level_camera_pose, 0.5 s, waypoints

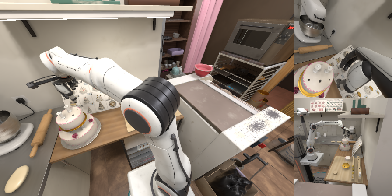R -460 396 449, -2 100 5, -81 -5 59, 43, tips 21 34 177, 34 99 177, 9 99 178, -14 57 94, -30 55 85. Base. Camera 1599, 0 66 75, 100 0 0
R385599362498600505419495559043t500500500i500500500m500500500r500500500l500500500 B500500500

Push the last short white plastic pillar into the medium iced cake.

R424600393499600503440497580044
